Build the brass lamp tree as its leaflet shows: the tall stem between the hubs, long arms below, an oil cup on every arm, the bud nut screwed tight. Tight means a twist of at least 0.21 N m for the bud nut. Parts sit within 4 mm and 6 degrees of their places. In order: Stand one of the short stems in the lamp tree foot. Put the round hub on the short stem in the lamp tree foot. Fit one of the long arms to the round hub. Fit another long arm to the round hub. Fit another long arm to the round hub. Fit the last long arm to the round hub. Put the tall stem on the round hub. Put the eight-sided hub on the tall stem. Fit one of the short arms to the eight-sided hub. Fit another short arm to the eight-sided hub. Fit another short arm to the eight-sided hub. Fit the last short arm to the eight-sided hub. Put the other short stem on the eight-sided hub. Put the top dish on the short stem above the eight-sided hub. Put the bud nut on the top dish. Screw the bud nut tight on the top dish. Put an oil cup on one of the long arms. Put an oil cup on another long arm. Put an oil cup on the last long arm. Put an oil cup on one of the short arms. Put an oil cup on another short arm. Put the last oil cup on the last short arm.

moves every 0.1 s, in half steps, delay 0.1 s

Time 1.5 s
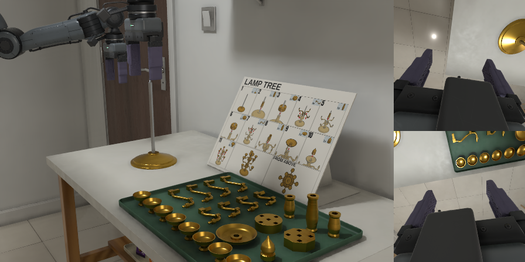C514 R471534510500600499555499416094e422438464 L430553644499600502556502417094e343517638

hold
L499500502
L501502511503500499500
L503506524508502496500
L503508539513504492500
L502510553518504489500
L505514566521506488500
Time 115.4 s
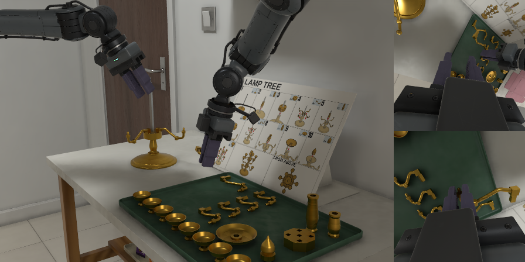C514 R504589518472596505470486594011e542485452 L467548547547588508576465445029e351499557

R467474504501520523500
R469474505501520523500
R469474505501518525500
R469472507501518525500
R469472505501520523500
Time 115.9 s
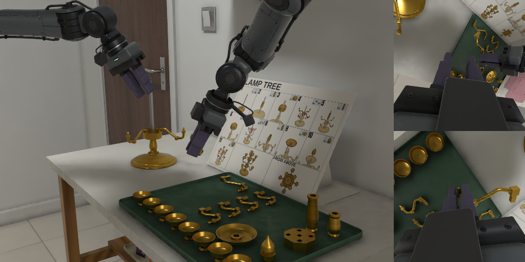C514 R494581520451586514495481598011e541485445 L467548547547588508576464445029e351499557

R469472505501520523500
R469472505501520523500
R469472507501520523500e497498476
R470472508501520523500
R470470508501520523500
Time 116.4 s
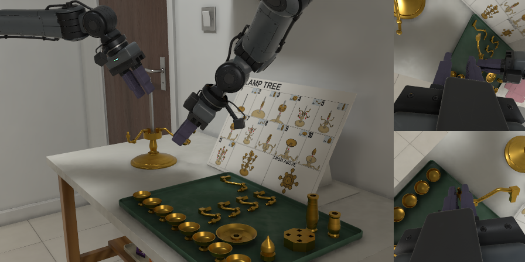C514 R486573522437573526518482597011e540485438 L467548547547588508576464445029e351499557

R471470506501520523500
R471470506501520523500
R473472506501518523500
R472472508501518523500
R472470508501520523500
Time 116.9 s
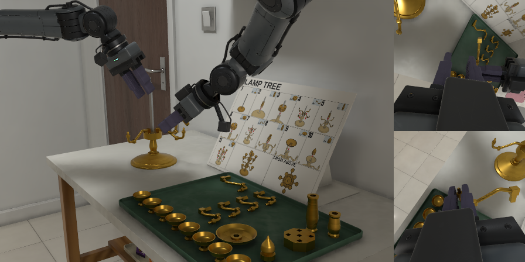C514 R478565524428557539539488591011e536486431 L467548547547588508576465445029e351499557

R473472506501520523500
R473474506502520521500
R472476508502518521500
R469484513501514517500
R465496518500510513500
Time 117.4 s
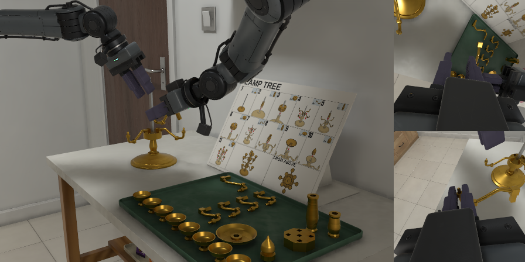C514 R470558526426542553557497582011e531489424 L467548546547588508576464445029e351499557

R464506522502506507500
R465512525
R472512523500502500500
R478510516
R487506507
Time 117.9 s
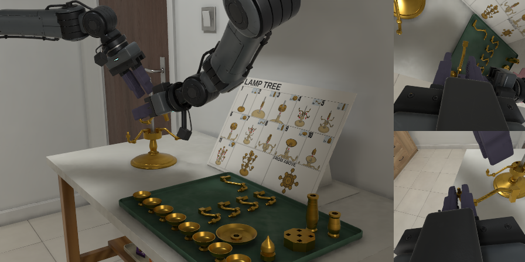C514 R462560532426538556560500580011e526494428 L467548547547588508576465445029e351499557

R495504503
hold
hold
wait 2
L502502501
L504508501
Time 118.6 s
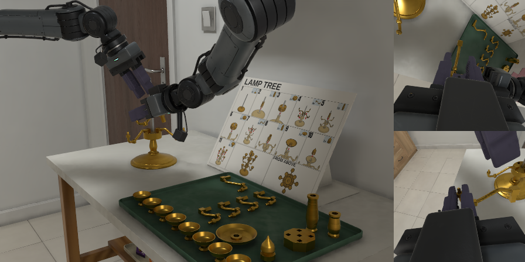C514 R460561533426538556560500580011e525495429 L467548547547588508576465445029e351499557

L508516500
L512524502
L516528503
L516532503
L518532502499500497500
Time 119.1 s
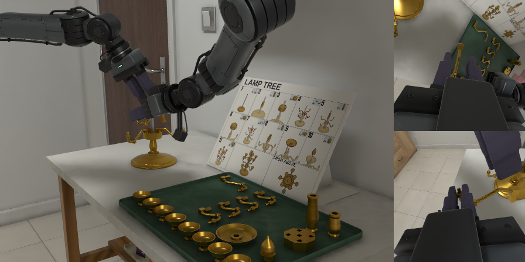C514 R460561533426538556560500580011e525495429 L470554547547588508576465445029e354500558

L518532502
L516530503
L514524502
L510516501
L506510502500502500500
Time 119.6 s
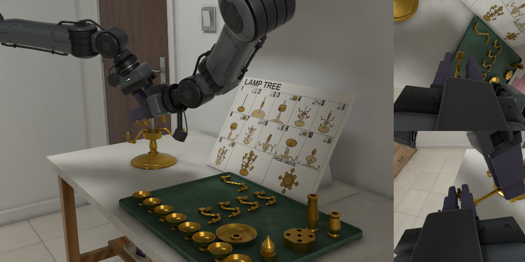C514 R460561533426538556560500580011e525495429 L475562548548588507575463446029e359503557

L502506501
hold
hold
hold
L500500500500500500471
hold
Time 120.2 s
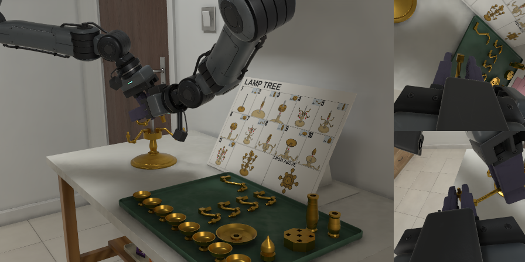C514 R460561533426538556560500580011e525495429 L475563548548587507575463445029e359503557

hold
hold
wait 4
R500500500500500500516
hold
hold
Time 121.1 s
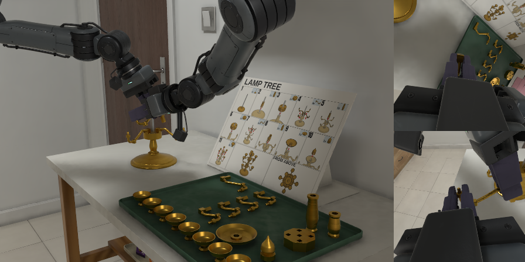C514 R460561533426538556560500580011e525495429 L475563548548587507575463445011e359503557

hold
hold
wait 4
R503498499
R511494493
R519490487
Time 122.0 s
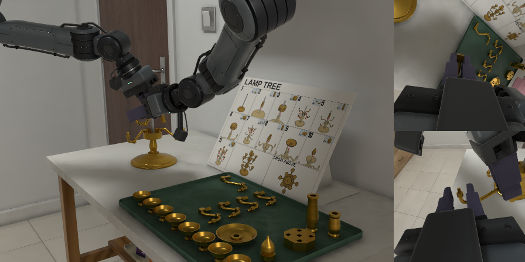C514 R461560532426538556560500580027e525494428 L475563548548587507575463445011e359503557

R527486479
R533484475
R538482472 L500498500
R537482474 L497498503
R529486480 L491500510503504503500
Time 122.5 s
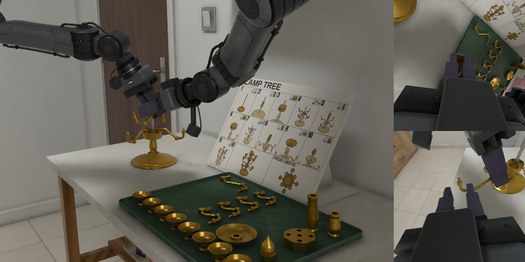C514 R469556526426538556560500580027e529489423 L475563548548587507575463445011e359503557

R519490485 L485502516506508506500
R511494491 L475502528512512510500
R505498497 L467502534513516512500
R502500501 L460504540514520515500
L460504542516520517500
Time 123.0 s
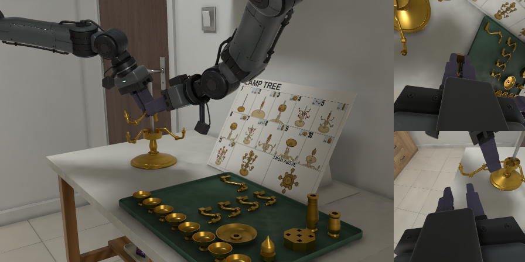C514 R473554523426538556560500580027e532485419 L469564555542590510571475434011e357501560

L462502543516520517500
L462502541516520515500
L462502543514520515500e489484530
L464502541513520512500
L468504542512524510500
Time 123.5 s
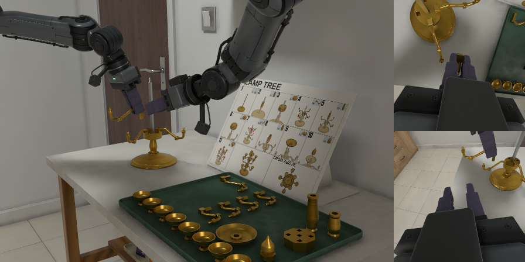C514 R473554523426538556560500580027e532485420 L458565566531594517558496419011e354497567

L473504540506526506500
L477504539503528503500
L480502538501528503500
L482502538499528502500
L484504537500530500500
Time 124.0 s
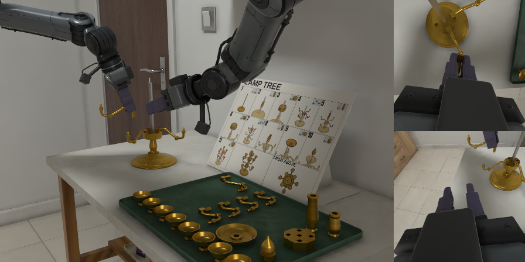C514 R473554523426538556560500580027e532485419 L451566578531594513532502405011e350489576

L487504534500530500500
L487504534500530500500
L494504534500530500500
L494504532500530500500
L497504529500530500500
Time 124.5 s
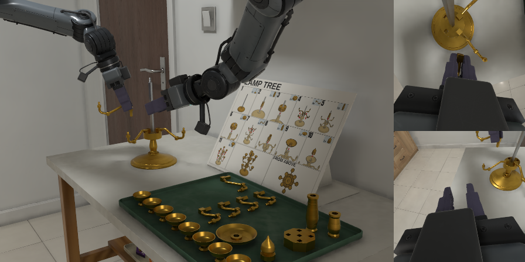C514 R473554523426538556560500580027e532485419 L448567588534594503503502400011e350484583

L497504529500530500500
L499504529500530500500
L501504530500530500500
L504504528499530502500
L507504525499530502500
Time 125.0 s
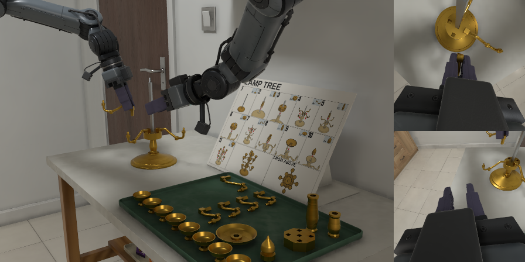C514 R473554523426538556560500580027e532485419 L448568595534594494477502403011e353482588

L509504524500528500500
L509504524500528500500
L511508518500526500500
L515514511502520501500
L521520498502512501500
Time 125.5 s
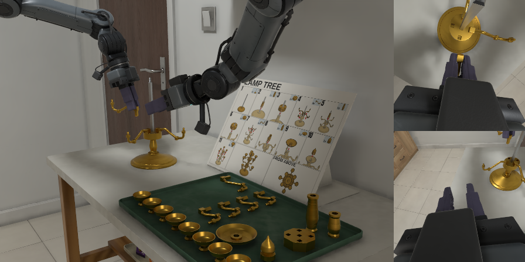C514 R473554523426538556560500580027e532485420 L452571601531594485451503413011e363483593

L528526490500506500500
L529528486500502500500
L525528487
L516524490
L508518496
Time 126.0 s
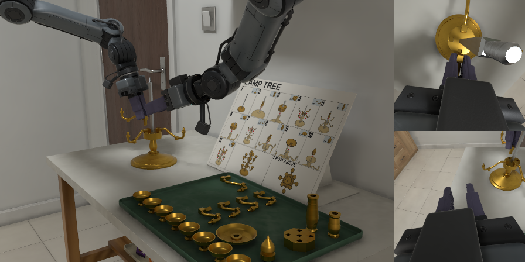C514 R473554523426538556560500580027e532485420 L458577598530594484448502415011e370487591

L503510499
hold
hold
L500500500
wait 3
L500500500
L501502498
L501504498
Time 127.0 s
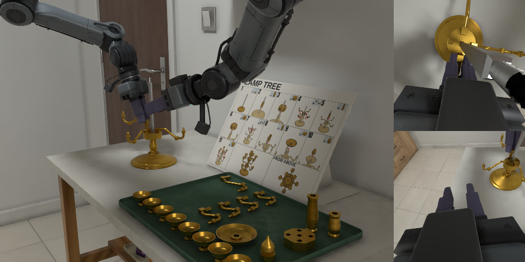C514 R473554523426538556560500580027e532485420 L459579597530594485448503414011e371488590

L500504500
L500504500
L500504500
L500504500
L500504500
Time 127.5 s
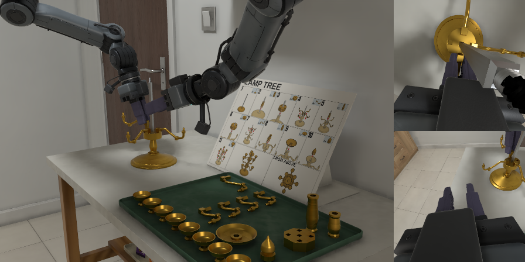C514 R473554523426538556560500580027e532485420 L459581597530594484448502414011e372489590

L500504500
L500504500
L500504500
L500504500
L500504500
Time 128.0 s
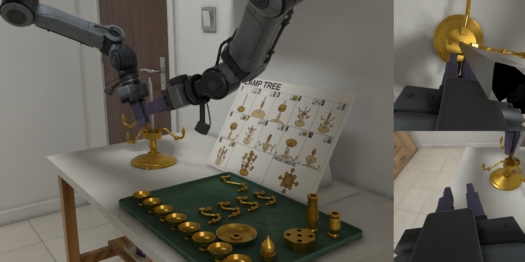C514 R473554523426538556560500580027e532485420 L459582597530594485448502414011e372489590

L499504502
L499504502
L500504500
L500504500
L500504500
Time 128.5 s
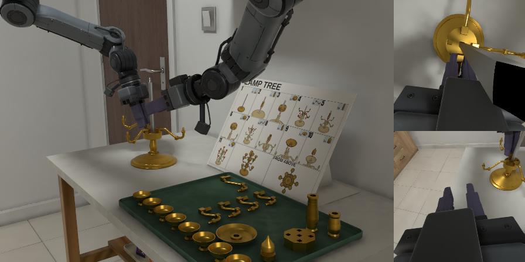C514 R473554523426538556560500580027e532485420 L459583597530594484448502414011e373489590

L500504500
L500504500
hold
L500504500
hold
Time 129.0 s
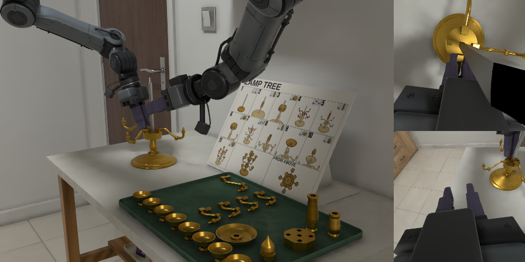C514 R473554523426538556560500580027e532485420 L459584597530594485448502414011e373490589

L500504500
L499504502
L500506500
L500506500
L500500500
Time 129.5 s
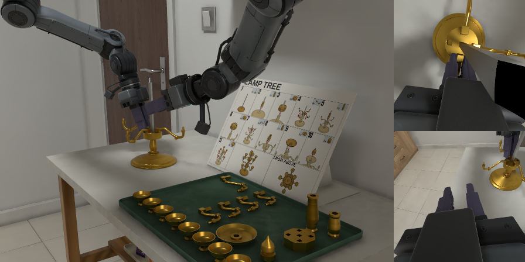C514 R473554523426538556560500580027e532485420 L459585597531594484448502414011e373490589

hold
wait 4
L500500500500500500514
L500500500500500500510
hold
hold
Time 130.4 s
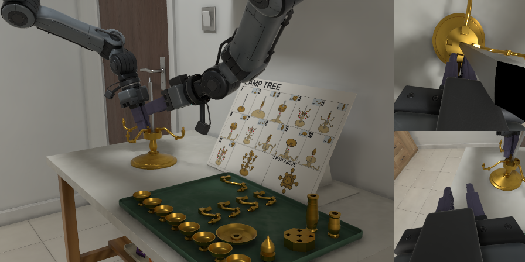C514 R473554523426538556560500580027e532485420 L459585597530594484448502414014e373490589

hold
hold
hold
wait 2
R503502499501498498500 L500496500
R508506500500494494500 L497488501
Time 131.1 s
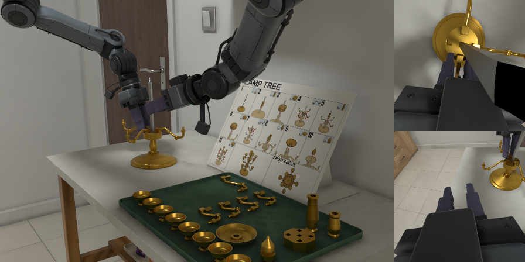C514 R474554523426538556560499580027e532485420 L459585597530594484448502414021e373490589

R516512501499490489500 L497480503
R523518501499486483500 L494472505
R527522500500482479500 L492464504500498500500
R532524499499482477500 L487462502500492500500
R534524500499480477500 L483460501500486500500
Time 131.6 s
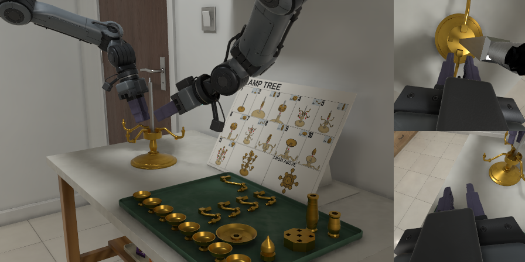C514 R480559523427551545548491587027e537484426 L457577598531594486451503413021e368487591

R532526499499480477500 L480462496500480500500
R533526502499480477500 L476464495498474499500
R532526499499480477500 L475464492498470499500
R534526500499480477500 L477464493500470500504
R534526498499480477500 L483470488500470500500
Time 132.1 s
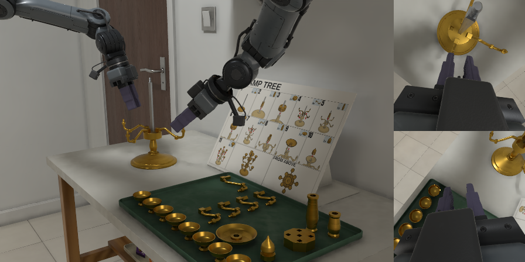C514 R488566523432566532529483594027e540483433 L451567597533594492471502404021e358483590

R535526501499480475500 L487474481498468499500
R535526501499480475500 L489478474500468500500
R537524501499480477500 L491482468500470500500
R537524501499480477500 L495482469500470500500
R535524501498480474500 L495482469500470500500
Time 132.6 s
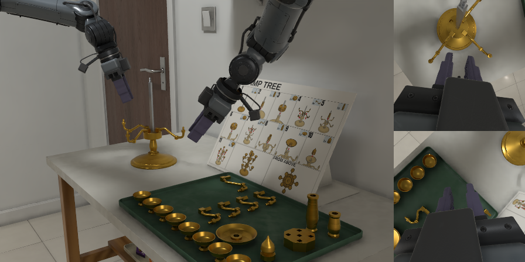C514 R498573523444580520505480598027e544482442 L448560590534594502501502400025e350481586

R535524501499480475500 L494482467500470500500
R535524501499480477500 L494482467500470500503
R537524501499480477500 L496484467500470500500
R537524503499480477500 L497484470500472500500
R537522501499480475500 L495488475500476500500
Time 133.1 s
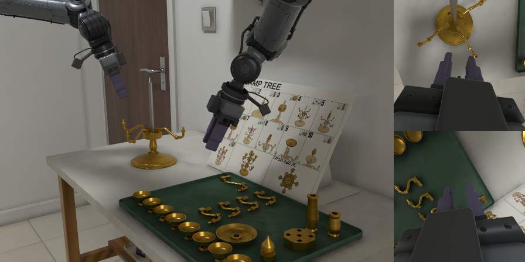C514 R508580523461592509482482597027e545481450 L446555582532594513530502405028e346483582

R537522503499480475500 L495492482500482500500
R537522503499480477500 L499494489
R539522504499480477500 L499498496500498500504
R539522504499480475500 L500500500
R539524504499480475500
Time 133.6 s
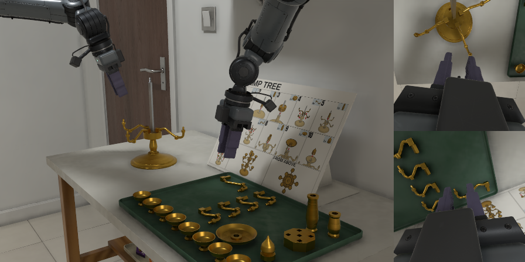C514 R520587524484599502458491590027e545481458 L445554578530594516541502409028e346484579

R534526504500482479500
R530532503500484481500 L500500500500500500497
R521544500498488485500
R512554502500494492500
R506554500501498496500
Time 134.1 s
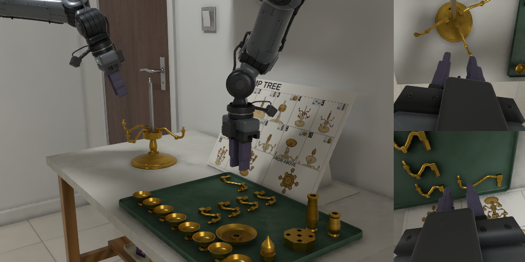C514 R527596524499600500446499584027e543482463 L445554578530594516541502409032e346484579

R502548501
R499538502
R500528500
R501524498
R501522498
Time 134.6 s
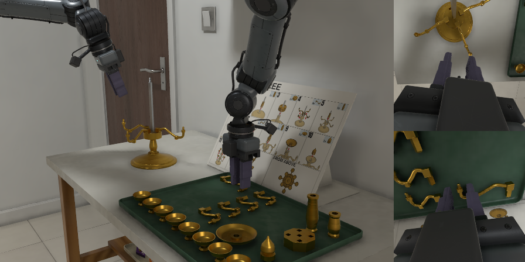C514 R527608524500600501445499584027e537487468 L445554578530594516541502409029e346484579

R497516501
R499510502
R503506499
R501504498
hold
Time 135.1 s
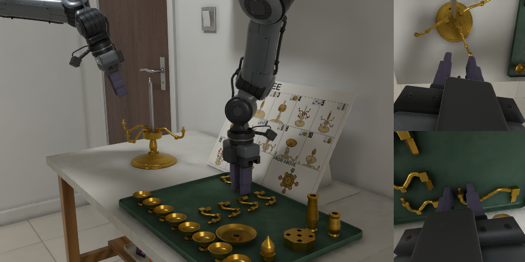C514 R527611524500600501445499584027e536489469 L445554578530594516541502409029e346484579

hold
hold
hold
L506500495499496497500
L520498483495492494500e507502504
L535496467493486489500e516506509
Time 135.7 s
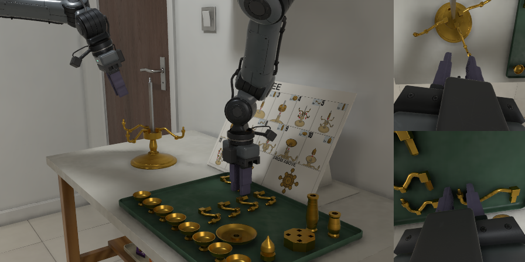C514 R527611524500600501445499584027e535489469 L446554577531594516543501410029e346485579

L548494452490478486500e522510509
L555492438484472483500e529512509
L557486432481468481500e532510512
L552486428480468483500e535510515
L543486428479468485500e535508515
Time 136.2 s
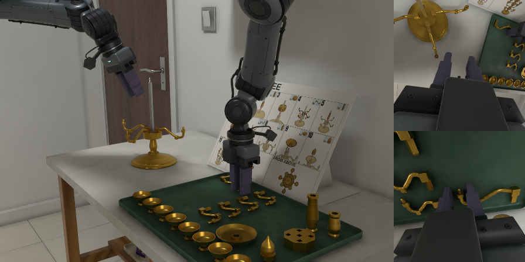C514 R527611524500600501445499584027e536489469 L460551562541590512562482424029e353487581

R500500500 L533488435479470487500e531506514
L522490448482476490500e526504512
L514492462487482494500e520502508
L507494477493490496500
L503498490496496499500
